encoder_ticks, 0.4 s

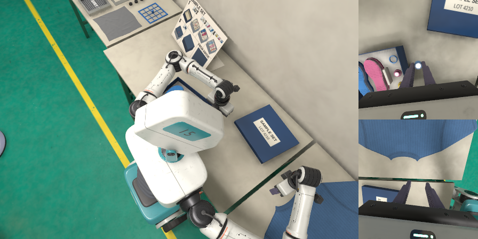R joints 85 62 -62 107 -85 113 -43, 420 -328 190, 1 0 -100, -100 3 -1, 50. L joints 93 34 -77 112 98 -102 92, 394 114 162, 0 -1 -100, 23 -97 1, 24. Torso joints 308. Base. Camera -50 -234 1214, 23 37 -90, 86 -51 1
3019,2758,1339,3263,1076,3333,1556,50,3110,2434,1169,3320,3162,886,3095,24,308,0,0,2048

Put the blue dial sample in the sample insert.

3015,2759,1337,3265,1074,3329,1555,50,3092,2564,1188,3372,3164,873,3034,0,311,0,0,2048
